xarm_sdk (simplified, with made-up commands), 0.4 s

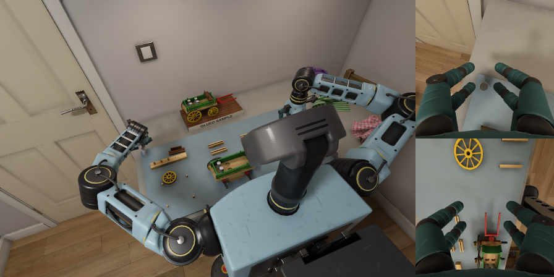R 402 -301 985, 0 0 -100, -100 -3 0, 64, tips 19 -40 131, 19 41 131, -19 40 131, -19 -40 131. L 673 347 884, 55 15 -82, 26 -97 0, 30, tips 19 23 131, 19 -23 131, -19 -23 131, -19 23 131. Base. Camera -100 190 1629, 66 -16 -74, -33 -94 -8
right.set_servo_cartesian([402.2, -300.5, 985.1, 179.8, 0.1, -88.5])
right.set_gripper_position(490)
right.move_thumb(19.0, -39.9, 130.7)
right.move_index(18.6, 40.7, 130.9)
right.move_middle(-18.6, 40.4, 131.1)
right.move_ring(-18.6, -39.9, 130.9)
left.set_servo_cartesian([673.4, 347.0, 884.0, -179.9, -34.8, 15.1])
left.set_gripper_position(228)
left.move_thumb(18.6, 22.9, 131.1)
left.move_index(18.6, -23.2, 131.3)
left.move_middle(-18.6, -23.5, 130.8)
left.move_ring(-18.6, 23.0, 131.2)
base.move(0.0, 0.0, 0.0)

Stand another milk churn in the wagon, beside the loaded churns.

right.set_servo_cartesian([402.1, -300.5, 985.1, 179.8, 0.0, -88.5])
right.set_gripper_position(489)
right.move_thumb(18.9, -40.7, 130.6)
right.move_index(18.6, 40.9, 130.9)
right.move_ring(-18.6, -40.6, 130.9)
left.set_servo_cartesian([672.5, 347.8, 869.9, -180.1, -35.3, 15.2])
left.set_gripper_position(226)
left.move_index(18.6, -23.1, 131.3)
left.move_middle(-18.6, -23.5, 130.7)
base.move(-0.1, 0.1, 0.0)
